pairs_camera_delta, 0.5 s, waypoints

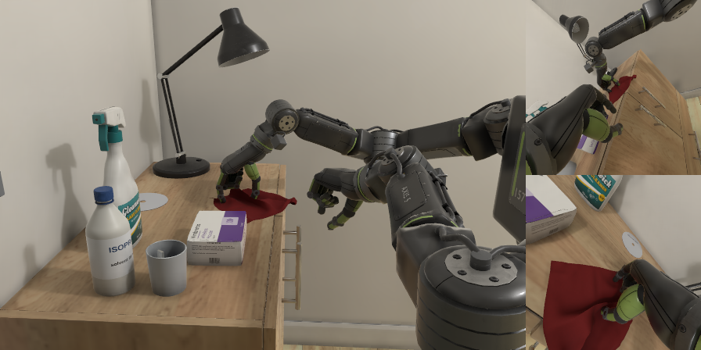R -59 55 1072, 0 92 39, -100 3 -8, 36, tips 15 12 124, 15 83 125, 6 44 73, -10 40 65, -21 39 58. L 121 76 829, -32 75 58, 37 66 -66, 12, tips 15 -28 124, 15 -66 125, 6 -43 74, -10 -41 66, -21 -39 60. Camera 405, 0 -95 -32

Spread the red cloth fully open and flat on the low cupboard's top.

R: position x=+17 y=+0 z=+7 rotation rx=-0.1 ry=+15.2 rz=+4.7 grip=-1 thumb thumb_x=+1 thumb_y=+0 thumb_z=+0 index index_x=+0 index_y=-2 index_z=+0 middle middle_x=+0 middle_y=+0 middle_z=-1 ring ring_x=+0 ring_y=+0 ring_z=-1 little little_x=+1 little_y=+0 little_z=-1 | L: position x=+0 y=+0 z=+0 grip=+1 thumb thumb_x=+0 thumb_y=+0 thumb_z=+0 index index_x=+0 index_y=+0 index_z=+0 middle middle_x=+0 middle_y=+0 middle_z=+0 ring ring_x=+0 ring_y=+0 ring_z=-1 little little_x=+1 little_y=+0 little_z=+0
